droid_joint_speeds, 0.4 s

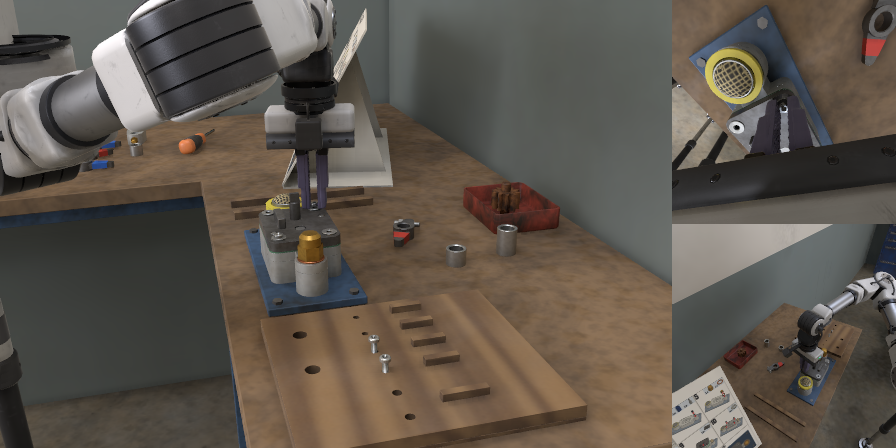R joints 62 108 -79 133 -69 85 -2, 573 49 79, 0 0 -100, 96 -27 0, 10. Torso joints 479. Base. Camera 400 -822 383, 21 91 -36, 97 -24 -3

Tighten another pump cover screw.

[0.00, 0.02, -0.02, 0.00, 0.00, -0.03, 2.01, 1.00, 0.003, 0.000, 0.000, 0.000]
